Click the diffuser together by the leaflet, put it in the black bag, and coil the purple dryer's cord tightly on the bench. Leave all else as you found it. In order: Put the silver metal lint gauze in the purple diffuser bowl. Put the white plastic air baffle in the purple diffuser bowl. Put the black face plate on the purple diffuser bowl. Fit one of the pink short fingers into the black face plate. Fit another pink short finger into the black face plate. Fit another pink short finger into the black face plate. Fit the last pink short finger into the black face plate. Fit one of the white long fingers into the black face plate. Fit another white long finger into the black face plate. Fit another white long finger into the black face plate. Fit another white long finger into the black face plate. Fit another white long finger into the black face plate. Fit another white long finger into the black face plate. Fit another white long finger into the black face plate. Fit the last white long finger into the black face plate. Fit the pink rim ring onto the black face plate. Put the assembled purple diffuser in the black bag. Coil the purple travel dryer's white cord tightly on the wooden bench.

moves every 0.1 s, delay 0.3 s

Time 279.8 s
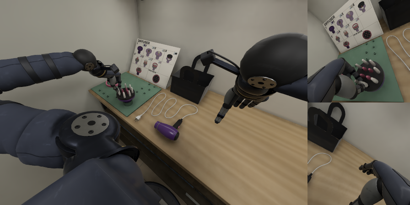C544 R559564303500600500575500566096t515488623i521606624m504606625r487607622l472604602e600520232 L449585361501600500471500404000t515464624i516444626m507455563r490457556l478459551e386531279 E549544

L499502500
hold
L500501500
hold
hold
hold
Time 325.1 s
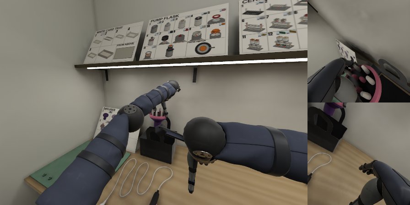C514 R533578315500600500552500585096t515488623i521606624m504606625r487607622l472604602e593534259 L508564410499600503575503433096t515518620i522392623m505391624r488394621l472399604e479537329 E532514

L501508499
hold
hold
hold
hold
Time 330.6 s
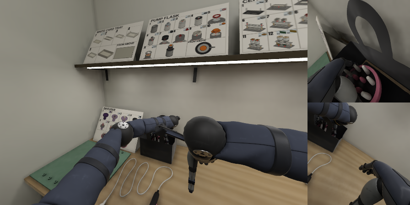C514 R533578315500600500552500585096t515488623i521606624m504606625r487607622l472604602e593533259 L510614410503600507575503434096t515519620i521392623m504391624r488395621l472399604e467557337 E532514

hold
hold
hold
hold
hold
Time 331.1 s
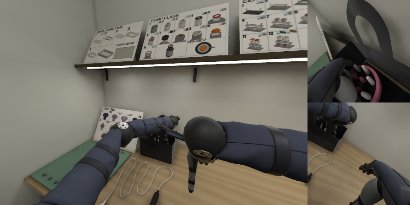C514 R533578315500600500552500585096t515488623i521606624m504606625r487607622l472604602e593533259 L510614410503600507575503434096t515519620i521392623m504391624r488395621l472399604e467557337 E532514

Lt499496501i500503501m500503500r500502501
Lt499500500i500499500m500501500r501500500
Lt500502499i500498499m500499499r500499500l500499499
Lt500502498i500494497m500497498r500497499l500498499
Lt500503498i500495497m500496498r500496498l500496498
Lt500505496i500489493m500491494r500489494l500490494
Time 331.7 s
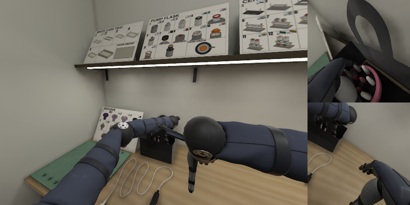C514 R533578315500600500552500585096t515488623i521606624m504606625r487607622l472604602e593533259 L510614410503600507575503434096t515520619i521392623m504391624r488394621l472399604e467557337 E532514

Lt500507495i500488491m500490493r500486491l500486490
Lt499504497i500490492r500489493
Lt500501499i500495495
Li500498498r500499499l499496496
hold
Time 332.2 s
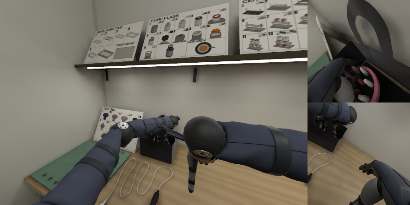C514 R533578315500600500552500585096t515488623i521606624m504606625r487607622l472604602e593533259 L510614410503600507575503434096t515527615i521383619m504382618r488383616l472390599e467557337 E532514

Lm500501500l500498498
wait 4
L500494500
L500487499
L500481499
L500477499
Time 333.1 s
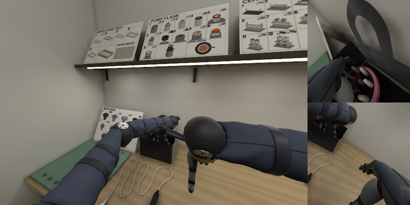C514 R533578315500600500552500585096t515488623i521606624m504606625r487607622l472604602e593533259 L510614410503600507575503434096t515528614i521379614m504379616r488378612l472383593e467557337 E532514

L500473499
L500471499
L500471500
L500471500
L501470501e504484494
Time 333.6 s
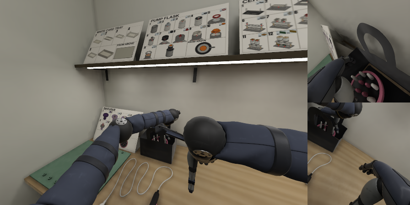C514 R533578315500600500552500585096t515488623i521606624m504606625r487607622l472604602e593533259 L510602410503600507575503434096t515528614i521379614m504379616r488378612l472383593e466553337 E532514

L501469501
L500469500
L500470500
L500470500
L500471499
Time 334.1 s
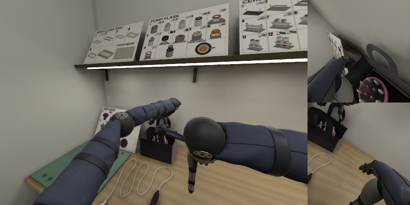C514 R533578315500600500552500585096t515488623i521606624m504606625r487607622l472604602e593534259 L511586410503600507575503434096t515528614i521379614m504379616r488378612l472383593e469545335 E532514

L500473499
L500478499
L500484500
L500490501
L500495500
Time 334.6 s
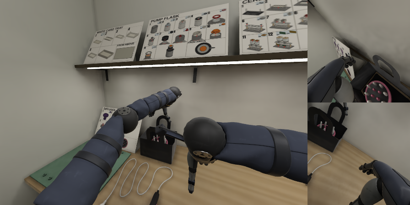C514 R533578315500600500552500585096t515488623i521606624m504606625r487607622l472604602e593534259 L511570410503600507575503434096t515528614i521379614m504379616r488378612l472383593e473540332 E532514

hold
hold
hold
hold
hold
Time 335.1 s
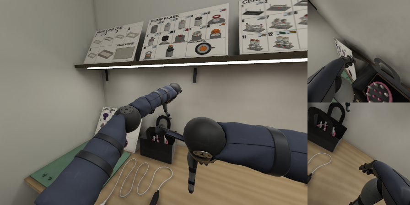C514 R533578315500600500552500585096t515488623i521606624m504606625r487607622l472604602e593534259 L511567410503600507575503434096t515528614i521379614m504379616r488378612l472383593e476538331 E532514

L501501501
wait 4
Lt500498501i499502502m500507502r500502501
Lt501494504i497507505m500537502r500524506l500506505
Lt500490507i495512508m501566483r500563494l503540514
Lt501488507i496513507m502564462r502573468l506570496
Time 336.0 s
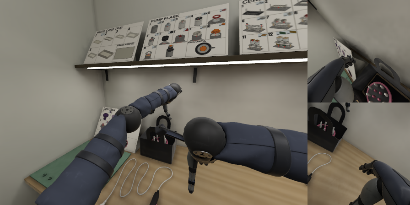C514 R533578315500600500552500585096t515488623i521606624m504606625r487607622l472604602e594534259 L511567410503600507575503434096t515527614i521379614m504379616r488378612l472383593e476538330 E532514

Lt500490505m502538460r503552451l506567463
Li499505502r502519461l503535456
Lm501503491l501506472
Lm500501496l501499490
Lm500500498r500500498l501500496
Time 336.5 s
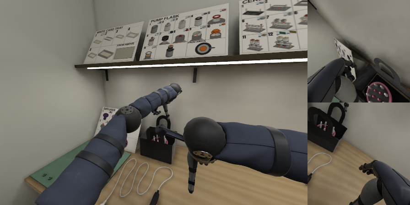C514 R533578315500600500552500585096t515488623i521606624m504606625r487607622l472604602e594534259 L511567410503600507575503434074t515514622i516393623m506455580r490459577l478460578e476538330 E532514

L499499499500501500500t500491501i500504501
L497498496500504500500t500483502i500511502
L493497491500507500500t500484501i500513501
L488497486500510500500t500487500i500514500e457490503
L484496483500513500500t500488500i500511500
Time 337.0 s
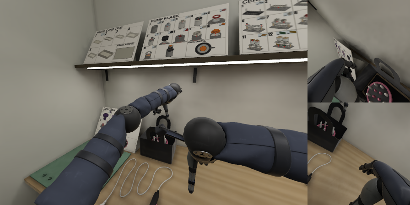C514 R533578315500600500552500585096t515488623i521606624m504606625r487607622l472604602e593534259 L511567410503600507575503434069t515510623i515395624m506456574r490460566l479461560e476538331 E532514

L483496481499516501500t500487500i500512500
L483496479499517501500t500494500i500512500
L482497479499518501500t500497500i500505500
L482498479499518501500t500498500i500504500
L482500479499517501500e458503492
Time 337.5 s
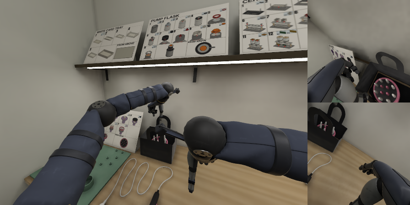C514 R533578315500600500552500585096t515488623i521606624m504606625r487607622l472604602e594533259 L504565403503600507559504419036t515487625i515416625m506456574r490460566l479461560e453534332 E532514

L482502478499517500500t500499500i500503500l500500499e460505491
L483504478499517500500t500494499i500508499m500500498r500500498l500500498e461509491
L483505479499518501500t500498500i500502500m500500499r501500500l501500500e464512490
L483507480499518501500t500501500i500498500m500500501r500500501e466513489
L483508480499517501500t500502500l500500501
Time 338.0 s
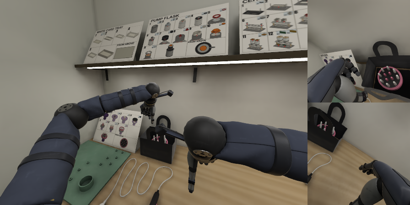C514 R533578315500600500552500585096t515488623i521606624m504606625r487607622l472604602e593533259 L493565390504600505527504404027t515482624i516425625m506456574r490460566l478461560e429535329 E532514

L484508479499517501500m500500501
L483508478499517501500
L483508479500517501500
L483508480499518501500
L483508480499518501500
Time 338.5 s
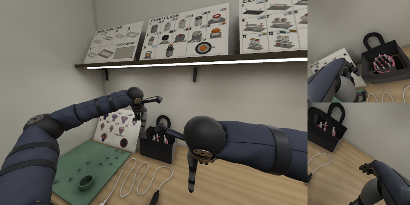C514 R533578315500600500552500585096t515488623i521606624m504606625r487607622l472604602e593533259 L484569378503600503494503400026t515481624i516425625m506456575r490460566l478461560e411543323 E532514

L484508480499517501500
L484508479499517501500
L484508479499517501500
L484509480499517500500
L484510480499517500500
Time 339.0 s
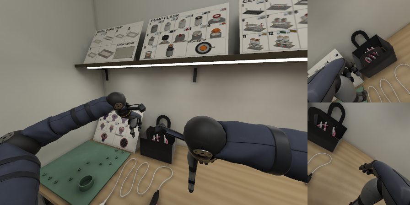C514 R533578315500600500552500585096t515488623i521606624m504606625r487607622l472604602e594533259 L475573367502600502462502408026t515481624i516424625m506456574r490460566l478461560e397553314 E532514

L485511481500518501500
L486511482500518501500
L486513483499517501500
L487514484499517500500
L488514484499518500500
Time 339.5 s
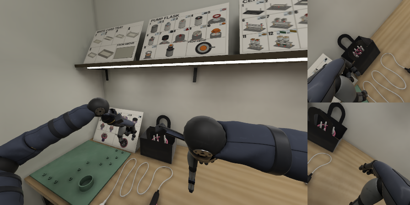C514 R533578315500600500552500585096t515488623i521606624m504606625r487607622l472604602e594533259 L467578357501600501436501423026t515481624i516424625m506456574r490460566l478461560e387563304 E532514

L488514484500518500500
L489514484500517500500e494516486
L489514483499517500500
L489514484500517500500
L488515484500517500500
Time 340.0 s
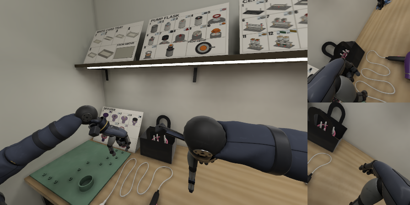C514 R533578315500600500552500585096t515488623i521606624m504606625r487607622l472604602e594533259 L460586347501600501413501451026t515481624i516424625m506456574r490460566l478461560e381571295 E532514

L489514484499518500500
L489514484499518500500
L489514484500517500500
L490514485500517500500
L489514485500517501500
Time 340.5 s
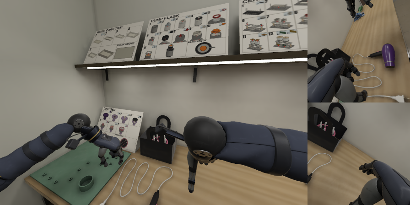C514 R533578315500600500552500585096t515488623i521606624m504606625r487607622l472604602e594533259 L454594338501600500402501482026t515481624i516424625m506456574r490460566l478461560e378579288 E532514

L489515485500518501500e499508493
L490515486499518500500
L490514489499517500500
L490518488500514500500
L491522488500511500500
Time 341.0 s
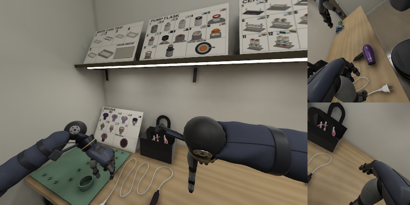C514 R533578315500600500552500585096t515488623i521606624m504606625r487607622l472604602e594533259 L448602331500600500401500512026t515481624i516424625m506456574r490460566l478461560e377583282 E532514

L493525490500507500500e499508489
L496527494e499508489
L498522497e499505492
L499515498e499502495
L500507499e500501498
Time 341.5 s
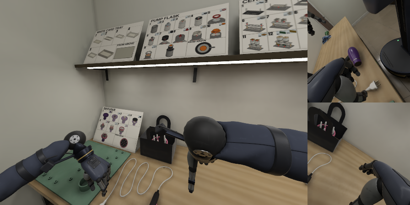C514 R533578315500600500552500585096t515488623i521606624m504606625r487607622l472604602e594533259 L443614324501600500407501536026t515481624i516424625m506456574r490460566l478461560e376586277 E532514

Le501500500
hold
hold
L500502500t500497500i500503500
L500505499t500496500m500500499r500500499l501500499
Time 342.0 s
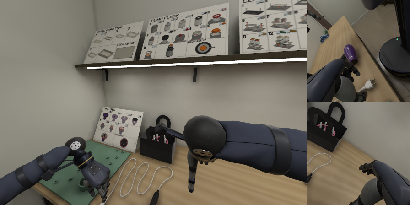C514 R533578315500600500552500585096t515488623i521606624m504606625r487607622l472604602e593533259 L443619324501600500407501535026t515481624i516424625m506456574r490460566l478461560e376587275 E532514

L500509499500500501500t500498500m500500499r500501500l501500500
L500511498500501501500t500497500i500503500r500500499
L501512498t500493499i500507499m500500498r500500498l500500498
L501512498t500499500i500502500m500500501r500499500l500500499
L500511498501501500500t500503500i500498500r500500501l500500501
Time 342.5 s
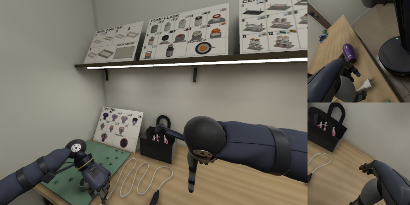C514 R533578315500600500552500585096t515488623i521606624m504606625r487607622l472604602e594533259 L442622324500600499407500536022t515478624i516427625m506456574r490460566l479461560e375587274 E532514

L500509499l500500501
L501507499i499498500
L501504500e501503500
L501502500
hold
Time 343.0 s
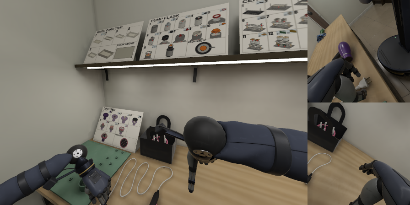C514 R533578315500600500552500585096t515488623i521606624m504606625r487607622l472604602e594533259 L443628323500600500407500537021t515478624i516428625m506456574r490460566l479461560e375587273 E532514

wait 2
L500500500
L500503500
L500504500
L499504501
L499504500
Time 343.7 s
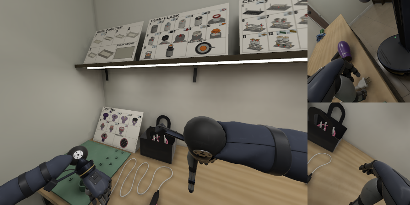C514 R533578315500600500552500585096t515488623i521606624m504606625r487607622l472604602e594533259 L443629323500600500407500537022t515479624i515428625m506456574r490460566l478461559e375588273 E532514

L500503500
L500502500
hold
hold
hold
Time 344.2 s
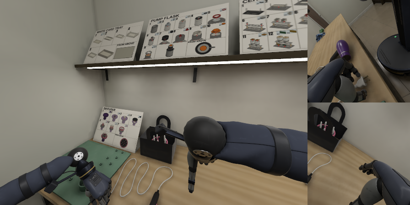C514 R533578315500600500552500585096t515488623i521606624m504606625r487607622l472604602e594533259 L443631323500600500407500537022t515479624i515428625m506456574r490460566l478461559e375588273 E532514

Lt500495500i500504500
hold
Li500504500
Lt500497500i500504500
Lt500497500i500504500
Li500504500
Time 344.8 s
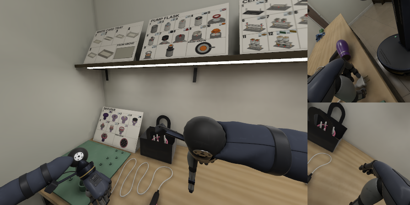C514 R533578315500600500552500585096t515488623i521606624m504606625r487607622l472604602e594533259 L443632323500600500407500537016t515475624i515431625m506457574r490460566l478461559e375588273 E532514

Lt500501500i500501500
Lt500496499i501505499m500500499r500500499
Lt501491498i502510497m500500497r500500497l501500497
Lt501488497i502512496
Lt501488497i501511497m500500497r500500497
Lt501487497m500500497r500500497l501499497
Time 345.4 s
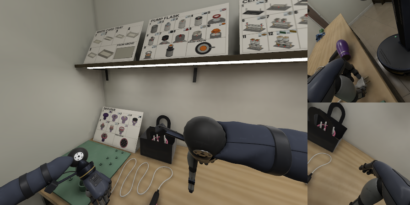C514 R533578315500600500552500585096t515488623i521606624m504606625r487607622l472604602e593533259 L443632323500600500407500537013t515473624i515434625m506456574r490460566l478461559e375588273 E532514

Lm500500497
Lt501488497m500500497r500500497
Lt501489497i502512497m500500497r500499497l500500498
hold
Lm500500497r500499497l500500498
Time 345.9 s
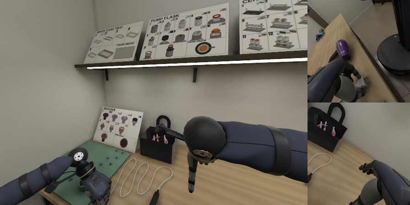C514 R533578315500600500552500585096t515488623i521606624m504606625r487607622l472604602e594533259 L443632323500600500407500537011t515472624i515435625m506456569r490460561l479460555e375588273 E532514

hold
hold
R500499500 L500499500m500499498r499499499l500499499
R500496500e500497500 L500497500e500498501
R500493500e500493500 L501493499e500494501
R500490499e500489500 L501489499r500498499l500499499e500489500
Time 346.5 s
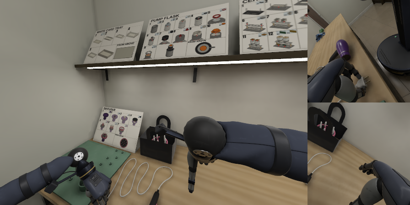C514 R533578315500600500552500585096t515488623i521606624m504606625r487607622l472604602e594533259 L443632323500600500407500537011t515472624i516435625m507456565r490459557l479460552e375588273 E532514

R500486499e500486500 L500486500e500486500
R500483500e500483500 L500483500e500483500
R500480500e500481500 L500480500e500481501
R500477500e500479499 L500476500e500481501
R501477500e500480499 L500477499e500481501
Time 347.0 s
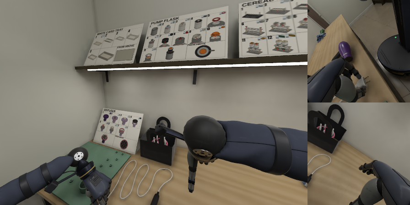C514 R533577314500600500552500585096t515488623i521606624m504606625r487607622l472604602e593533259 L443631323500600500407500537012t515472624i516435625m507455563r490457556l478458551e375588273 E532514

R501480499e500481500 L500481499e500482500
R500481499e500481500 L500481500e500481500
R500482500e500481501 L500481500e500481501
R500482500e500481501 L500481500e500481501
R500481500e500480500 L500481500e500480501
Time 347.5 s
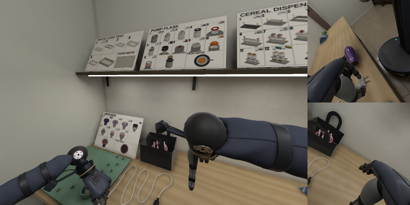C514 R533576315500600500552500585096t515488623i521606624m504606625r487607622l472604602e593532259 L443630323500600500407500537012t515472624i516435625m507455563r490457556l478458550e375588273 E532514

R500481500e500481500 L500481500e500481501
R500481500e500482500 L500481499e500482500
R500482500e500482500 L500482499e500482500
R500482499e500482500 L501482500e500482501
R500481499e500482500 L501481500e501482501
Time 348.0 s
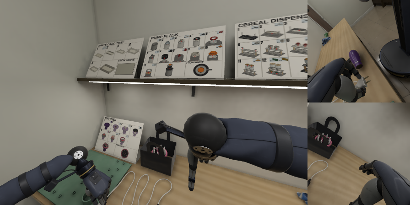C514 R533576315500600500552500585096t515488623i521606624m504606625r487607622l472604602e593531259 L443630323500600500407500537012t515472624i516435625m507455563r490457556l478458550e375587273 E532514

R501481500e500481500 L500481500e500482501
R501483500e500482500 L500482500e500482500
R500482500e500482500 L500482500e500482500
R500483500e500482501 L500483500e500482500
R500480500e500481500 L500481499e500481500
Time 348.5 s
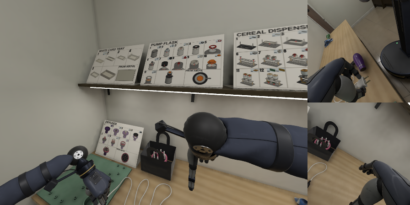C514 R533576315500600500552500585096t515488623i521606624m504606625r487607622l472604602e593532259 L443630323500600500407500537012t515472624i516435625m507455563r490457556l478458550e375588273 E532514

R500481499e500482500 L500481499e500481500
R500481499e500482500 L500481500e500482501
R500483500e500482500 L500482500e500482501
R500482500e500482500 L500482500t502488497i501511497e500482500
R500481500e500482500 L500481500e500482500
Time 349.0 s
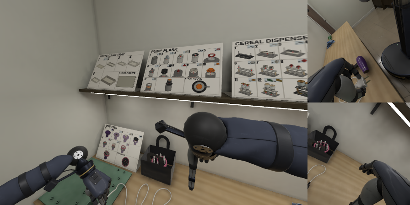C514 R533576315500600500552500585096t515488623i521606624m504606625r487607622l472604602e593532259 L443630323500600500407500537012t515472624i516435625m507455563r490457556l478458550e375587273 E532514

R500483500e501482500 L500483500e500482500
R501483499e501482500 L500483499e500482500
R501482499e501482500 L501482499e500482500
R500480500e500481500 L501480500e500481501
R500481500e500481500 L500480500e500481501
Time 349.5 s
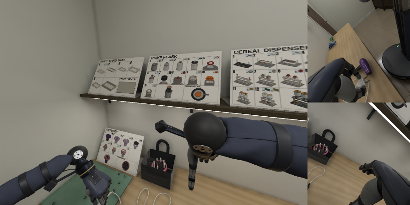C514 R533575315500600500552500585096t515488623i521606624m504606625r487607622l472604602e593531259 L443629323500600500407500537012t516472624i515435625m507455563r490457556l478458550e375586273 E532514

R500482500e500481500 L500481500e500482500
R500481500e500481500 L500481499e500482500
R500482500e500482501 L500482499e500481500
R500481499e500481500 L500481500e500481500
R500481499e500481500 L500481500e500481501
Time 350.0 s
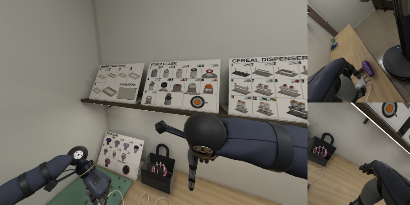C514 R533576315500600500552500585096t515488623i521606624m504606625r487607622l472604602e593532259 L443630323500600500407500537012t516472624i515435625m507455563r490457556l478458550e375588273 E532514

R500482500e500482500 L500482500e500482501
R500482500e500482500 L500482500e500482501
R500482500e500482500 L500482500e500482501
R501482500e501482500 L500482499e500483500
R501482499e501482500 L500482499e500482500
